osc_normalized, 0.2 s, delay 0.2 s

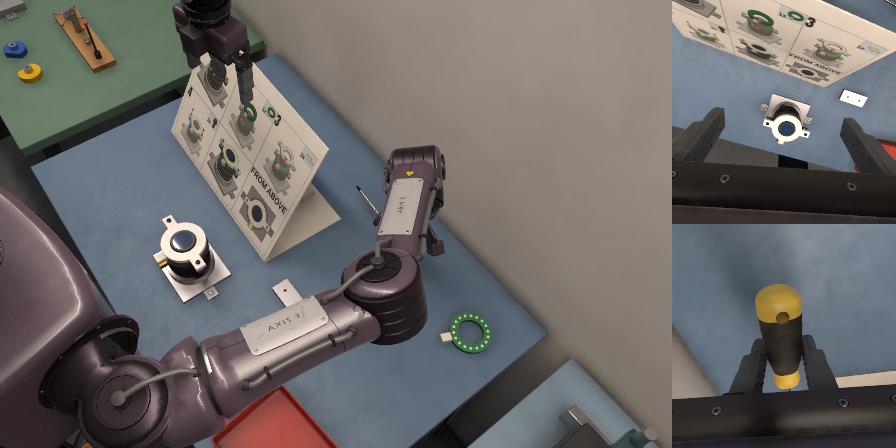R 633 -207 945, 6 19 -98, -94 33 0, 32. L 503 98 1264, 0 0 -100, 0 -100 0, 110. Base. Camera 73 -474 1937, 43 32 -85, 64 -77 4

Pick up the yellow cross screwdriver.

[-0.016, -0.024, 0.048, 0.001, 0.000, 0.052, 1.00, 0.000, 0.000, 0.000, 0.000, 0.000, 0.000, -1.00, 0.000, 0.000, 0.000]
